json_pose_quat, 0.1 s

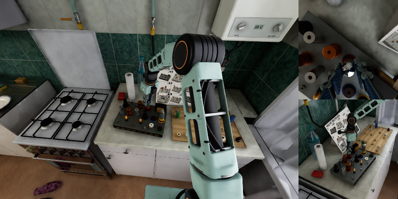R 590 213 126, 10 10 -99, 71 -71 0, 29. Base. Camera 1 143 713, 72 7 -69, 10 -100 0
{"arm": {"position": [0.590, 0.213, 0.126], "rotation": [0.028, -0.922, -0.382, -0.065], "gripper": 0.029}, "base": [0.000, 0.000, 0.000]}

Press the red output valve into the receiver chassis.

{"arm": {"position": [0.591, 0.212, 0.118], "gripper": 0.000}}
